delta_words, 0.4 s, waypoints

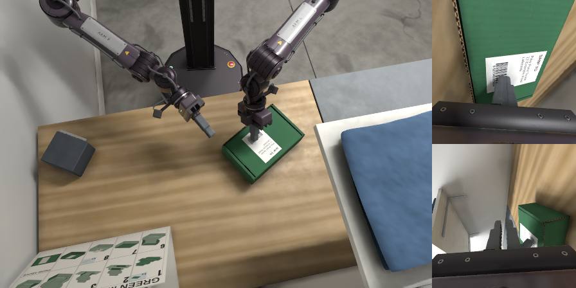R -13 875 342, 64 26 -72, -17 97 19, 8. L 133 965 363, 8 87 -48, 60 -43 -67, 0. Base. Camera 1054, 1 94 33, 100 -1 0

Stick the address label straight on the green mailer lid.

R left 8 up 10 near 8 tipaway 0 open 40 L up 6 tipaway 0 open 40 B500500500
